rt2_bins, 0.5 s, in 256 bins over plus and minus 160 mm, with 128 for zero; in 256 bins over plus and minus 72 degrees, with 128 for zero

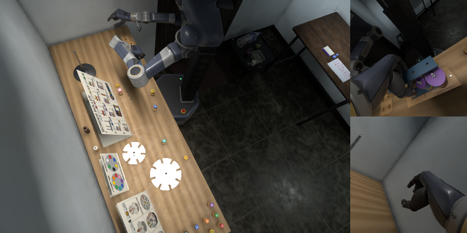R 518 -205 172, 77 0 -64, 64 0 77, 25, tips 15 19 124, 15 75 126, 7 44 74, -10 40 66, -22 39 60. L 348 74 133, 0 0 -100, 92 39 0, 19, tips 16 -23 107, 17 -69 107, 7 -45 63, -10 -43 56, -22 -42 51. Base. Camera 304 948 1393, -14 -34 -93, -99 6 13

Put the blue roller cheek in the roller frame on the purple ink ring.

0 128 128 128 128 128 128 189 128 128 128 128 128 128 128 128 128 128 128 128 128 128 128 146 132 127 131 129 126 244 128 128 128 128 128 128 128 128 128 128 128 128 128 128 128 128 128 128
